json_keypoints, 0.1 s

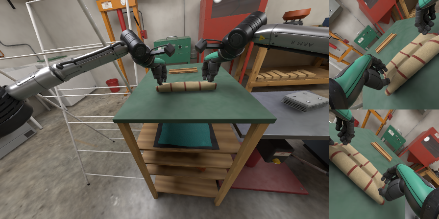R 767 -25 886, 19 7 -98, 92 32 20, 22, tips 15 28 124, 21 65 125, 4 64 125, -13 62 122, -28 65 109. L 748 175 885, 20 -1 -98, -97 11 -20, 20, tips 14 -29 125, 21 -64 125, 4 -64 126, -12 -64 122, -28 -66 110. Base. Camera 276 25 1079, 77 26 -58, 24 -96 -11
{"right": {"points": [744.3, -33.4, 1004.0, 747.6, -32.1, 882.3, 786.2, -18.6, 890.6], "thumb": [15.3, 28.0, 123.6], "index": [20.9, 65.4, 124.6], "middle": [4.0, 63.9, 124.8], "ring": [-12.6, 62.5, 121.6], "little": [-27.6, 64.7, 109.0]}, "left": {"points": [723.7, 176.1, 1002.9, 728.6, 177.2, 881.4, 767.4, 173.0, 889.5], "thumb": [14.5, -29.4, 124.8], "index": [21.0, -64.3, 125.5], "middle": [4.3, -63.9, 125.6], "ring": [-12.2, -64.2, 121.8], "little": [-28.0, -65.9, 109.5]}, "base": [0.0, 0.0, 0.000]}

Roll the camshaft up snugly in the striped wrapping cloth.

{"right": {"points": [722.1, -36.4, 1033.2, 735.7, -31.2, 912.3, 772.4, -17.3, 924.0], "thumb": [15.1, 28.3, 124.1], "index": [21.0, 64.5, 125.0], "middle": [4.0, 64.5, 124.9], "ring": [-12.6, 64.5, 121.6], "little": [-27.7, 66.7, 109.1]}, "left": {"points": [700.8, 172.6, 1032.9, 716.9, 171.8, 912.3, 754.8, 166.7, 924.0], "thumb": [14.4, -28.9, 124.9], "index": [21.2, -64.0, 125.5], "middle": [4.3, -64.1, 125.6], "ring": [-12.2, -64.5, 121.8], "little": [-27.1, -66.6, 109.3]}, "base": [-0.1, 0.0, 0.000]}
